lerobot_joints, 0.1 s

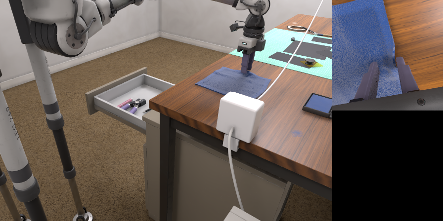R joints -53 106 107 74 -110 -79 -150, 828 187 782, 1 0 -100, 73 68 0, 30. Torso joints 495. Camera 418 -675 1158, 11 84 -53, 99 -12 2
{"j1.pos": -53.0, "j2.pos": 105.7, "j3.pos": 106.7, "j4.pos": 74.1, "j5.pos": -110.0, "j6.pos": -78.6, "j7.pos": -149.9, "grip.pos": 27, "t1.pos": 495.4}

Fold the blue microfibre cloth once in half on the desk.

{"j1.pos": -53.2, "j2.pos": 106.9, "j3.pos": 105.3, "j4.pos": 73.7, "j5.pos": -110.8, "j6.pos": -80.4, "j7.pos": -149.6, "grip.pos": 27, "t1.pos": 495.4}
